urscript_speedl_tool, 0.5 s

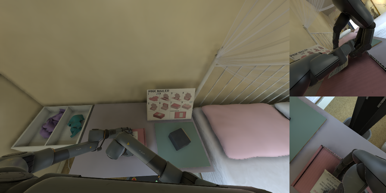R -90 722 212, 10 61 78, 19 76 -62, 28, tips 15 14 124, 24 57 124, 6 60 124, -14 62 121. L -152 772 267, 47 88 8, -84 47 -25, 22, tips 101 -69 63, 29 -107 123, 6 -107 124, -18 -107 121. Base. Head 3 48. Camera 1596, 0 74 67, 100 0 0

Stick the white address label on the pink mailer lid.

speedl(in_tool([0.000, 0.000, 0.000, 0.00, 0.00, 0.00]), a=5) # right
rq_move(181) # right
set_thumb([0.000, 0.000, 0.000]) # right
set_index([0.001, -0.003, 0.000]) # right
set_middle([0.000, 0.000, 0.000]) # right
set_ring([0.000, 0.000, 0.000]) # right
speedl(in_tool([-0.002, 0.006, 0.010, 0.00, 0.00, 0.00]), a=5) # left
rq_move(197) # left
set_thumb([0.000, 0.000, 0.000]) # left
set_index([0.000, 0.000, 0.000]) # left
set_middle([0.000, 0.000, 0.000]) # left
set_ring([0.000, 0.000, 0.000]) # left
set_base([0.000, 0.000, 0.000])
set_head([0.00, 0.00])
